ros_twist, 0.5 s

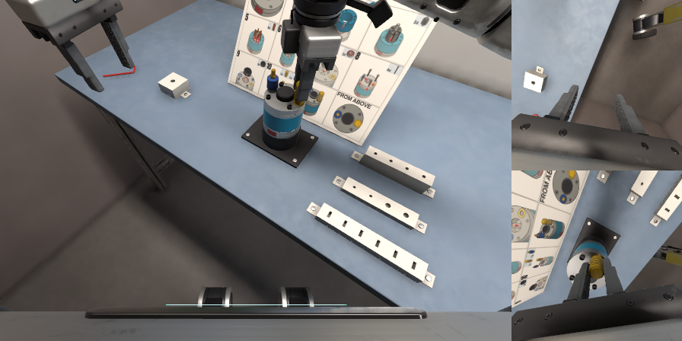R 468 -85 164, 0 1 -100, -100 -9 -1, 22. L 450 239 212, 0 0 -100, -90 44 0, 59. Base. Head 0 57. Camera 110 0 439, 54 0 -84, 0 -100 0

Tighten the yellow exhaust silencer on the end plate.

right_twist: {linear: {x: 0.000, y: 0.000, z: 0.000}, angular: {x: 0.00, y: 0.00, z: -0.02}}
right_gripper: {position: 0.035}
left_twist: {linear: {x: 0.000, y: 0.000, z: 0.000}, angular: {x: 0.00, y: 0.00, z: 0.00}}
left_gripper: {position: 0.059}
cmd_vel: {linear: {x: 0.000, y: 0.000}, angular: {z: 0.000}}
head: {pan: 0.00, tilt: 0.00}
